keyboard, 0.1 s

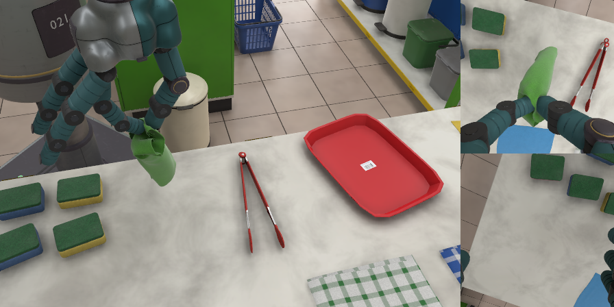R -495 521 303, 0 100 0, 79 0 62, 202, tips 0 -119 232, 37 116 235, 0 116 235, -37 116 235. L -146 498 557, 1 100 1, 90 -1 43, 0, tips 0 13 233, 37 -164 206, 0 -15 235, -37 -163 206. Camera 797, 0 72 69, 100 0 0

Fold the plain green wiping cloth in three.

R> a1 L> d5 r48 s11
